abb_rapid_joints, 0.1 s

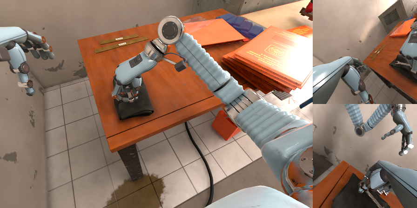R joints 44 39 -9 101 82 -91 -44, 520 -99 73, -1 -8 -100, 11 99 -8, 0, tips 19 73 128, 19 102 126, 6 62 80, -10 64 58, -22 63 51. L joints 57 29 -3 126 35 -111 24, 570 102 222, 0 0 -100, -95 31 0, 108, tips 16 -23 126, 25 -155 127, 7 -155 127, -11 -156 122, -28 -156 103. Torso joints 247. Camera 168 -32 476, 56 -26 -79, -43 -90 0
T_ROB_R: MoveAbsJ [44.3,39.2,-8.9,101.2,82.2,-91.4,-43.7], vmax, fine, tool0;
T_ROB_R: g_MoveTo 0.0;
T_ROB_R: Set_thumb [18.6,73.4,127.7];
T_ROB_R: Set_index [19.3,101.8,126.3];
T_ROB_R: Set_middle [5.8,61.7,79.7];
T_ROB_R: Set_ring [-9.5,63.8,58.3];
T_ROB_R: Set_little [-22.1,62.6,50.9];
T_ROB_L: MoveAbsJ [56.9,29.3,-3.2,125.6,35.4,-111.0,23.7], vmax, fine, tool0;
T_ROB_L: g_MoveTo 108.0;
T_ROB_L: Set_thumb [16.1,-22.9,126.4];
T_ROB_L: Set_index [24.9,-155.2,127.3];
T_ROB_L: Set_middle [6.5,-155.1,127.3];
T_ROB_L: Set_ring [-11.4,-155.8,122.5];
T_ROB_L: Set_little [-28.0,-155.7,103.1];
Set_torso [246.8];

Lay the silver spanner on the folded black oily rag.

T_ROB_R: MoveAbsJ [43.0,38.8,-10.2,101.1,81.0,-90.7,-44.9], vmax, fine, tool0;
T_ROB_R: Set_thumb [17.5,90.7,121.2];
T_ROB_R: Set_index [21.1,80.5,119.3];
T_ROB_R: Set_middle [7.8,61.3,74.7];
T_ROB_R: Set_ring [-10.3,63.6,59.1];
T_ROB_R: Set_little [-21.2,62.3,51.5];
